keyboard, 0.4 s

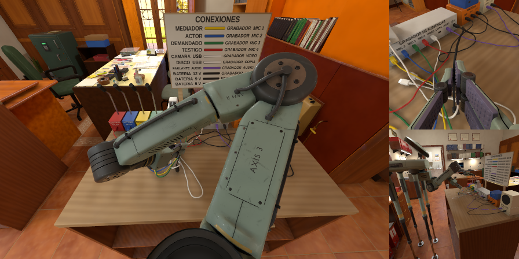R -49 382 338, 54 55 64, 75 5 -66, 3. Base. Head 0 41. Camera 505, 0 66 75, 100 0 0

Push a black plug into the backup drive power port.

> d11 r16 w17 i1 l1 x3
